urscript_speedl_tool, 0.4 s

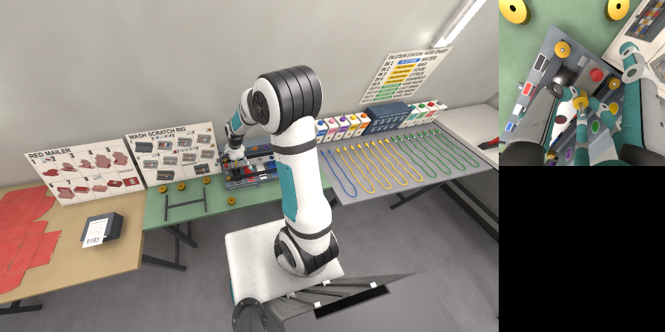R -81 719 539, -10 99 7, 11 -6 99, 19, tips 0 -17 146, 89 -29 145, 10 13 146, -11 16 146, -99 -32 140. Base. Head -14 54. Camera 837, 0 81 58, 100 0 0

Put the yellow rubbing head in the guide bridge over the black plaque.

speedl(in_tool([-0.002, -0.001, 0.010, 0.00, 0.00, 0.00]), a=5)
rq_move(248)
set_thumb([0.000, 0.000, 0.000])
set_index([0.000, 0.000, 0.000])
set_middle([0.000, 0.000, 0.000])
set_ring([0.000, 0.000, 0.000])
set_little([0.000, 0.000, 0.000])
set_base([0.000, 0.000, 0.000])
set_head([0.00, 0.00])
